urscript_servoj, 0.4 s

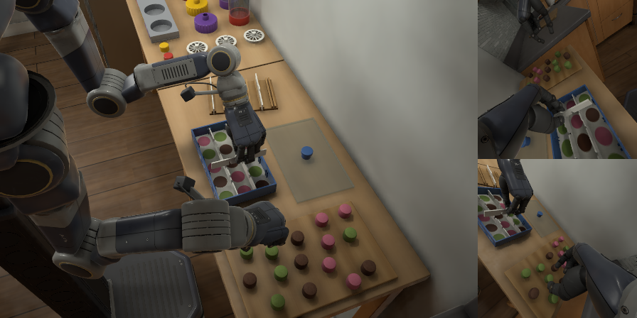R joints -4 2 33 123 28 -98 -42, 378 -260 163, 0 0 -100, 92 39 0, 18, tips 15 24 124, 15 70 125, 6 43 74, -10 40 66, -21 39 60. L joints -14 18 -4 89 33 -88 -58, 422 -8 94, 0 1 -100, -17 99 1, 1, tips 15 -38 125, 24 -53 126, 6 -55 125, -10 -40 64, -22 -39 58. Torso joints 726. Base. Camera 249 -578 852, 18 59 -79, 96 -29 0
servoj([-0.0708, 0.0292, 0.5801, 2.1406, 0.4863, -1.7160, -0.7286]) # right
rq_move(207) # right
set_thumb([0.015, 0.024, 0.124]) # right
set_index([0.015, 0.070, 0.125]) # right
set_middle([0.006, 0.043, 0.074]) # right
set_ring([-0.010, 0.040, 0.066]) # right
set_little([-0.021, 0.039, 0.060]) # right
servoj([-0.2475, 0.3087, -0.0654, 1.5616, 0.5794, -1.5427, -1.0078]) # left
rq_move(253) # left
set_thumb([0.015, -0.038, 0.125]) # left
set_index([0.024, -0.053, 0.126]) # left
set_middle([0.006, -0.055, 0.125]) # left
set_ring([-0.010, -0.040, 0.064]) # left
set_little([-0.022, -0.039, 0.058]) # left
set_torso([0.726])
set_base([0.000, 0.000, 0.0000])

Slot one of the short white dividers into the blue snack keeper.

servoj([-0.0703, 0.0285, 0.5807, 2.1412, 0.4877, -1.7164, -0.7289]) # right
set_thumb([0.015, 0.024, 0.125]) # right
servoj([-0.2747, 0.3356, -0.0939, 1.4611, 0.6078, -1.5039, -1.0892]) # left
rq_move(255) # left
set_thumb([0.015, -0.040, 0.124]) # left
set_index([0.023, -0.051, 0.125]) # left
set_little([-0.021, -0.039, 0.058]) # left
